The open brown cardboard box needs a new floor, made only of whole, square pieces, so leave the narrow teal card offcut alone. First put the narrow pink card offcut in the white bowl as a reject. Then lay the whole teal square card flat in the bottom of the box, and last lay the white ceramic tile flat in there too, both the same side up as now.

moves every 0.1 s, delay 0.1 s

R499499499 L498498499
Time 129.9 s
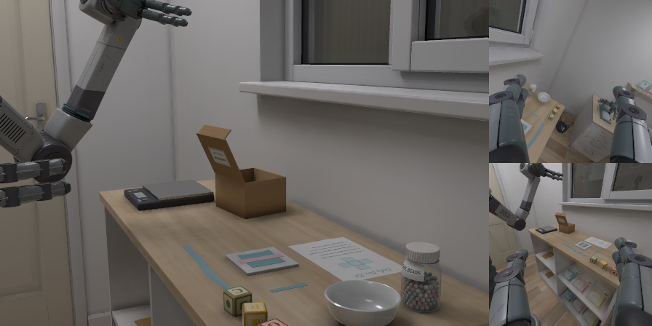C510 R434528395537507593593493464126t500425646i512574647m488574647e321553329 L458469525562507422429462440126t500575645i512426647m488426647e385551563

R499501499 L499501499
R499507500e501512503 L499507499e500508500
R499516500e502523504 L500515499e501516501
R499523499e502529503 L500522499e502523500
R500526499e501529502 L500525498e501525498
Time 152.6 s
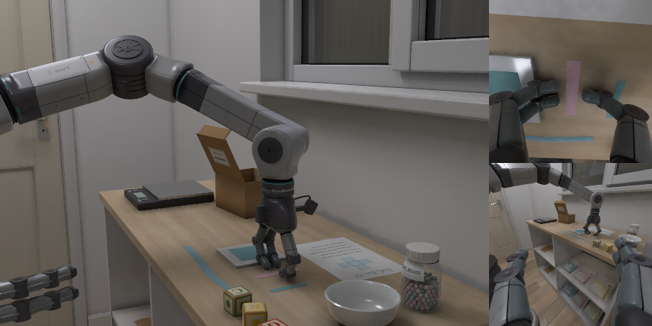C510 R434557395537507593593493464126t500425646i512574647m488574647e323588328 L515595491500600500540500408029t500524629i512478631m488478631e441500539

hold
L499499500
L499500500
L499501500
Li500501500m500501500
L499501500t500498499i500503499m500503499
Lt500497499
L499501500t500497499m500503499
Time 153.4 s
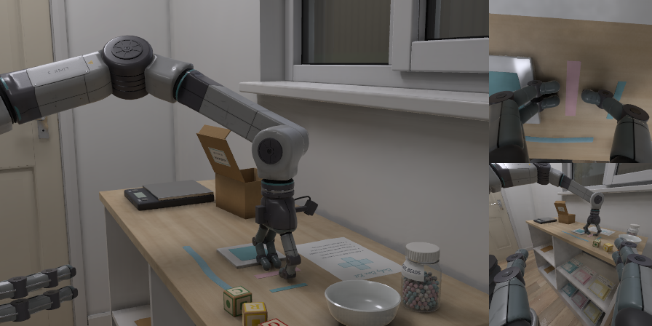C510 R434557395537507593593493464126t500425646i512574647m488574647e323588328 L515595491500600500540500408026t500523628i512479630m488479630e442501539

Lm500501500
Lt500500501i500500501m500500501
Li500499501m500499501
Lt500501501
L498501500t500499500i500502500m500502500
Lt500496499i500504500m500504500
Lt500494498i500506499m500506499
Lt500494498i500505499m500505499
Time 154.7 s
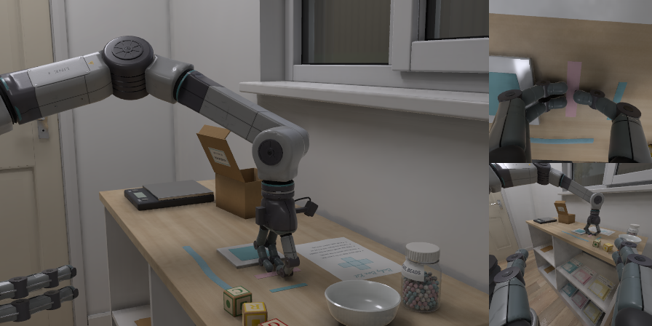C510 R434557395537507593593493464126t500425646i512574647m488574647e323588328 L515596491500600500540500408005t500511626i512489628m488489628e442501539

Lt500497500m500504500
Lt500497500i500504500m500504500
Lt500496499
L498497500t500499500i500501500m500501500
L498495500t500504501i500496501m500495501
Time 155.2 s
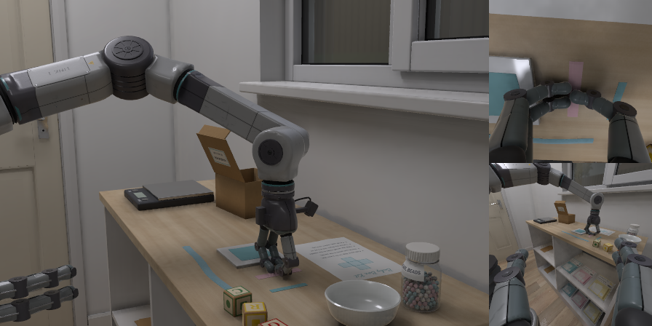C510 R434557395537507593593493464126t500425646i512574647m488574647e323588328 L515595491500600500540500408000t500507626i512494628m488494628e442501539

L499492499t500510503i500491502m500491502
L499491498500499500500t500507503i500493502m500493502
L499493497t500506503i500494502m500494502
Lt500508502i500491501m500491501
hold
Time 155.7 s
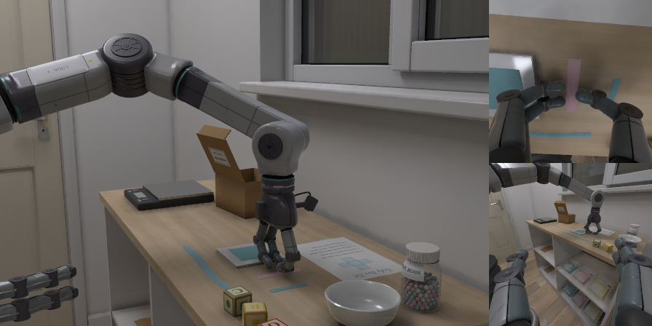C510 R434557395537507593593493464126t500425646i512574647m488574647e323588328 L515593490500600500541500409017t500517630i512484631m488484631e441500539

Lt500505500i500495500m500495500
hold
hold
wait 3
L499502500
L499505500
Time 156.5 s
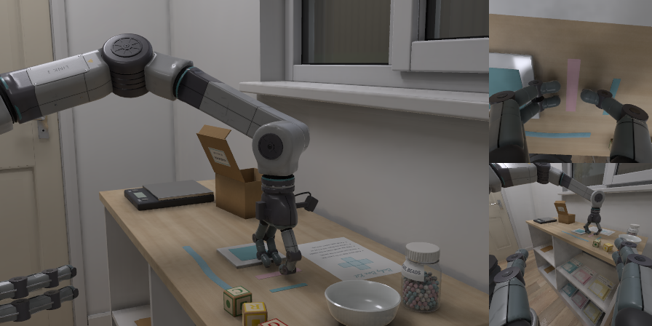C510 R434557395537507593593493464126t500425646i512574647m488574647e323588328 L515593490500600500541500409027t500522630i512479631m488479631e441500539

L499504500
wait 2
L499499500
L499500500
L499501500t500501500
L499502500
L499503500
Li500499501
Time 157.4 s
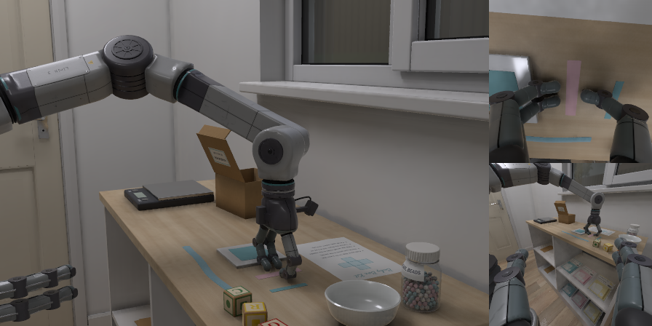C510 R434557395537507593593493464126t500425646i512574647m488574647e323588328 L515595490500600500541500409027t500522629i512479630m488479630e442501538

hold
Lm500499501
hold
Lt500501501
hold
Lt500498501i500502501m500502501
Lt500496501i500504501m500504501
hold
Lt500496500i500505500m500505500
L498503501i500505500m500505500
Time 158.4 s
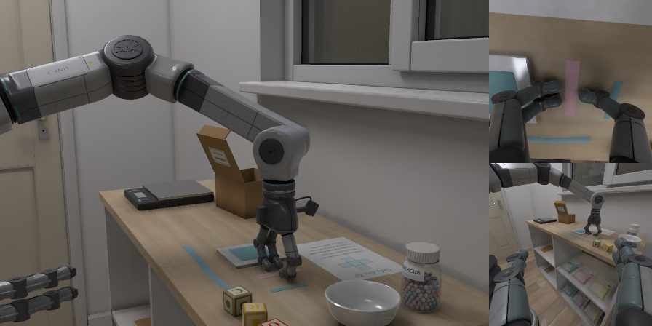C510 R434557395537507593593493464126t500425646i512574647m488574647e323588328 L516595490500600500541500409019t500518629i512482630m488482630e442501538

Lt500498500
Lt500498501i500504501m500504501
L498503501t500497501i500504501m500504501
Lt500497501i500504501m500504501
Lt500496500i500504500m500504500
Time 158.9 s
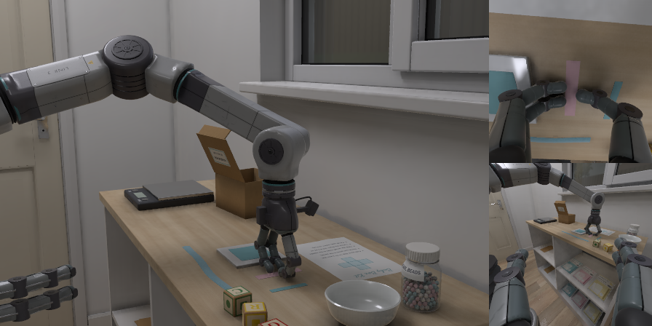C510 R434557395537507593593493464126t500425646i512574647m488574647e323588328 L516595490500600500541500409011t500516630i512488631m488488631e442501538

Lt500499499i500502499m500502499
Lt500496497i500504498m500504498
Lt500493496i500506497m500506497
L498503501t500494497i500505498m500505498
L498498501
L498492501t500495498i500504499m500504499
L498483500
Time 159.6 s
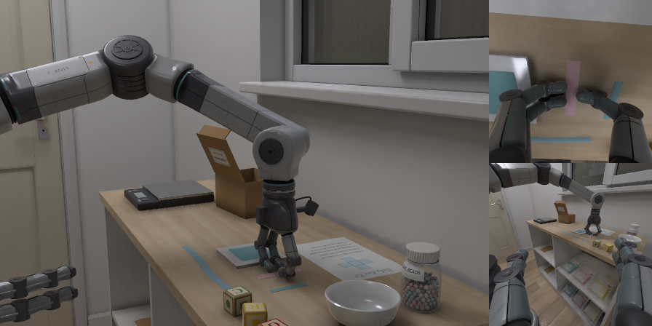C510 R434557395537507593593493464126t500425646i512574647m488574647e323588328 L515595490500600500541500409011t500516629i512488630m488488630e442500538

L499475498500500499500t500496498m500503498
L503472490499501497500i500503498
L509472480498503495500m500503498
L513476473498505492500
L515481470497506490500
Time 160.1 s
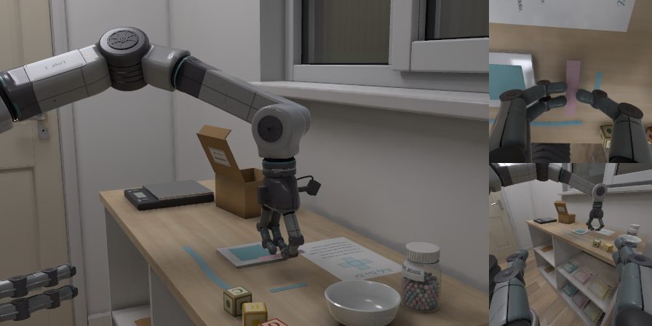C510 R434557395537507593593493464126t500425646i512574647m488574647e323588328 L519582483507600498537495407011t500516629i512488631m488488631e441495536

L516484467497507489500
L516486467497506489500
L516488467496506489500
L517489466496506489500
L517491467497506489500
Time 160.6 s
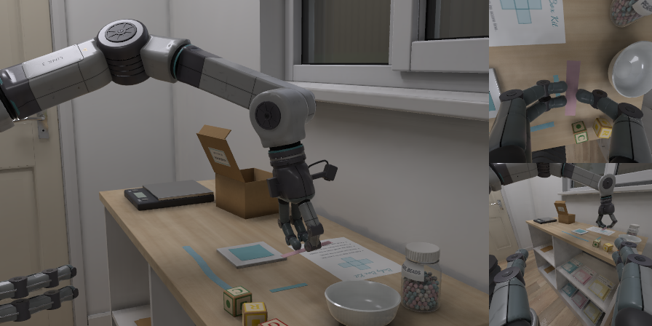C510 R434557395537507593593493464126t500425646i512574647m488574647e323588328 L528575467524597490525484404011t500516629i512488631m488488631e443493529

L517493466497506490500
L517495465497506490500
L517497467497505490500e510512480
L517499467497506490500e509516481
L515501470497506490500e509521486
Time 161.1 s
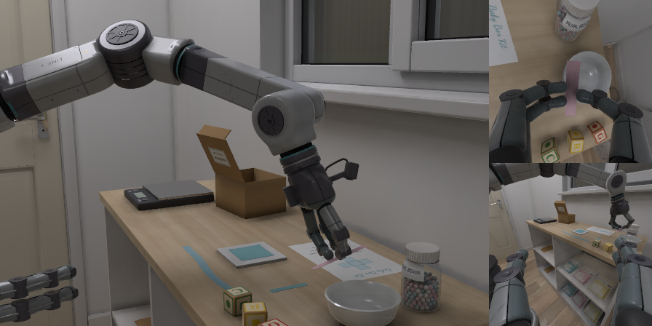C510 R434557395537507593593493464126t500425646i512574647m488574647e323588328 L538573448539590482511476404011t500516629i512488631m488488631e447496519

L511506478498504493500e508525491
L506507489e507524494
L502506496e505518495
L500502499
hold
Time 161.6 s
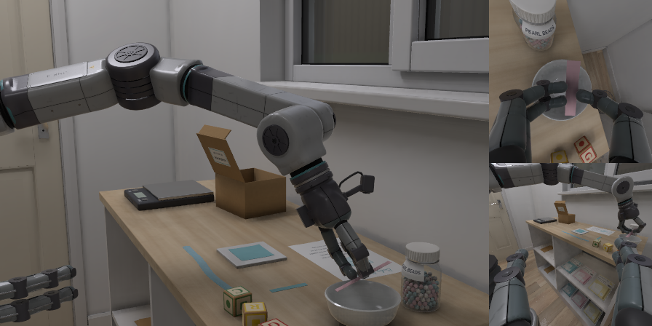C510 R434557395537507593593493464126t500425646i512574647m488574647e323588328 L543576440545587478505473404011t500516629i512488631m488488631e449505516

hold
L499506499
L500514498e503515495
L500515499e504518496
L499510500e502511497
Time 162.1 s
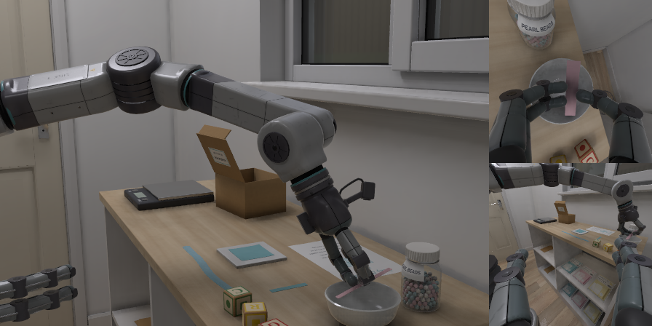C510 R434557395537507593593493464126t500425646i512574647m488574647e323588328 L543581439545587478504473404011t500516629i512488631m488488631e450509516

hold
L498499500t500498499i500502499m500502499
L499498501t500499500i500501500m500501500
Lt500501500i500499500m500499500
Lt500502500i500498500m500498500
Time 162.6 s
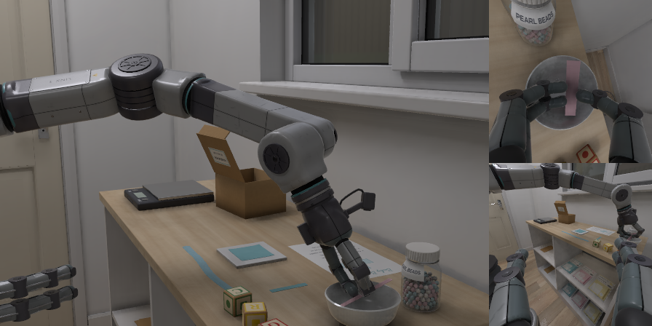C510 R434557395537507593593493464126t500425646i512574647m488574647e323588328 L543583439545587478505473404011t500516630i512488631m488488631e450509516

Lt500503500i500497500m500497500
Lt500501500i500496500m500496500
hold
hold
hold
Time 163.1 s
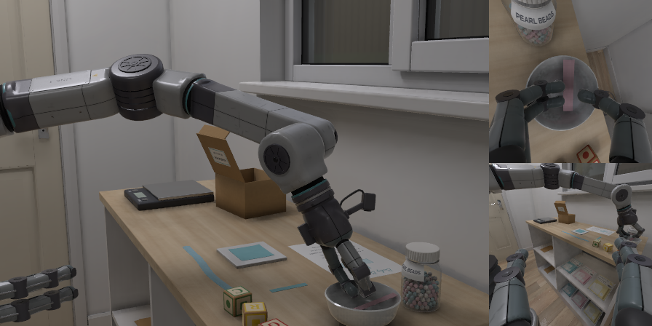C510 R434557395537507593593493464126t500425646i512574647m488574647e323588328 L543583439545587478505473404017t500518630i512484631m488484631e450509516

hold
L498483501
L496470505t500502500i500498500m500497500
L489472519500498503500t500508500i500492500m500492500
L481485534502496507500t500513501i500487500m500487500
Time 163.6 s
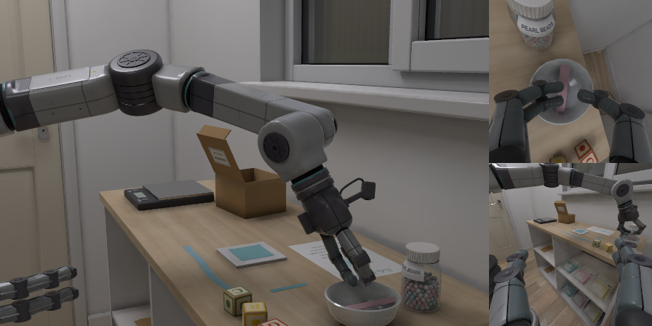C510 R434557395537507593593493464126t500425646i512574647m488574647e323588328 L542575441545587478505473404019t500519630i512482631m488482631e449505520

L477493543502495509500t500515504i500483505m500484505
L475499545503495510500t500515508i500484508m500487507e490498530
L474502546503495510500t500510507i500490507m500490507e490501530
L475501546503495509500i500495504e489501529
L475502547503494509500m500497502
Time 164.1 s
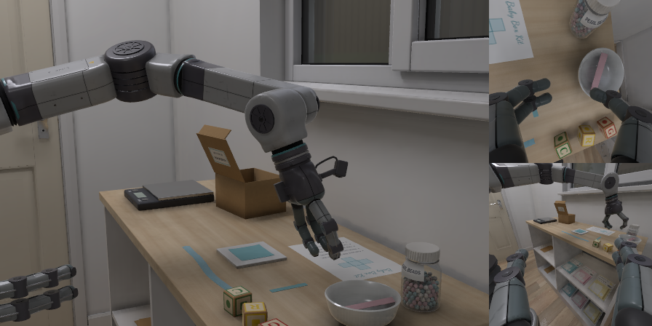C510 R434557395537507593593493464126t500425646i512574647m488574647e323588328 L530574464532594486517479404059t500539637i512462638m488463638e443502538

L474502547503495510500
L474503546503495510500
L475503545503495509500
L476504545504495509500
L476505545504495510500e487509521
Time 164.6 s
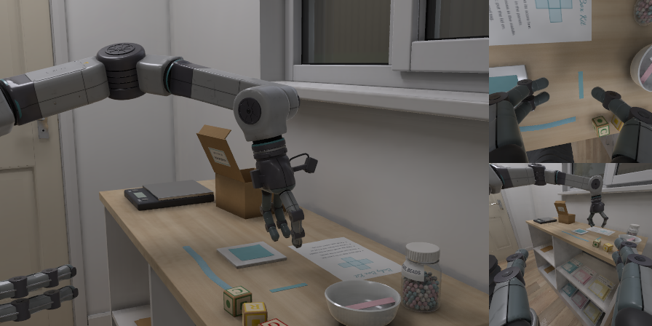C510 R434557395537507593593493464126t500425646i512574647m488574647e323588328 L517576489517598493529488405061t500539638i512461639m488461639e434503553

L475506546503495510500
L476507544503495510500
L479510537503496508500
L484512528502497505500
L490515517501498503500
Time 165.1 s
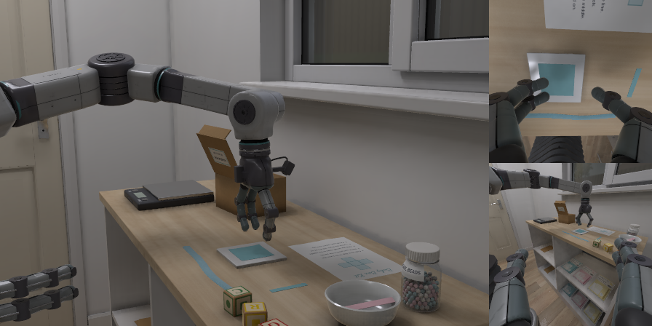C510 R434557395537507593593493464126t500425646i512574647m488574647e323588328 L505582511502600499538498408061t500539638i512461639m488461639e426508564

L495515506
L498510500
hold
hold
hold
